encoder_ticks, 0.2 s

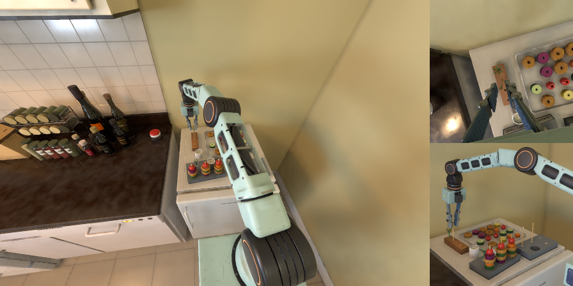R joints -8 66 20 41 -22 68 23, 731 181 131, 13 0 -99, 0 -100 0, 22. Torso joints 430. Base. Camera 1 126 717, 69 -8 -72, -12 -99 0
1951,2804,2274,2513,1799,2818,2309,22,430,0,0,2048

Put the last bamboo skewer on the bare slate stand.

1952,2804,2273,2515,1799,2815,2309,22,430,0,0,2048
